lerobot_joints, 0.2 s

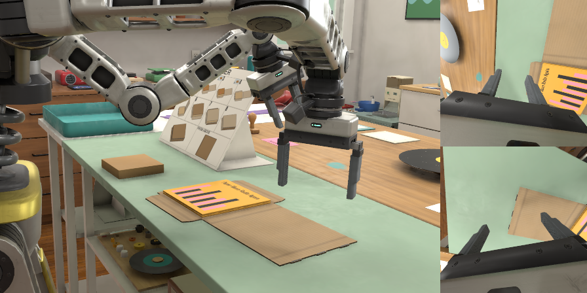R joints 96 37 -113 88 -83 71 8, 491 -196 137, -1 1 -100, -65 76 1, 110. L joints 45 -12 -12 81 -8 -104 -74, 587 87 201, 42 2 -91, -91 -4 -42, 50. Torso joints 468. Base. Camera 37 -927 402, 35 91 -23, 94 -35 2
{"right_j1.pos": 95.9, "right_j2.pos": 37.4, "right_j3.pos": -113.4, "right_j4.pos": 87.7, "right_j5.pos": -83.4, "right_j6.pos": 70.5, "right_j7.pos": 7.6, "right_grip.pos": 100, "left_j1.pos": 45.0, "left_j2.pos": -12.0, "left_j3.pos": -12.4, "left_j4.pos": 81.2, "left_j5.pos": -7.9, "left_j6.pos": -103.6, "left_j7.pos": -73.7, "left_grip.pos": 46, "t1.pos": 468.3, "forward.pos": 0.0, "left.pos": 0.0, "turn_left.pos": 0.0}

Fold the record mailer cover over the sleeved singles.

{"right_j1.pos": 96.4, "right_j2.pos": 36.8, "right_j3.pos": -116.9, "right_j4.pos": 87.2, "right_j5.pos": -82.9, "right_j6.pos": 67.5, "right_j7.pos": 19.4, "right_grip.pos": 100, "left_j1.pos": 45.2, "left_j2.pos": -12.0, "left_j3.pos": -12.5, "left_j4.pos": 81.3, "left_j5.pos": -7.9, "left_j6.pos": -103.9, "left_j7.pos": -73.7, "left_grip.pos": 46, "t1.pos": 466.7, "forward.pos": -0.2, "left.pos": 0.0, "turn_left.pos": 0.0}
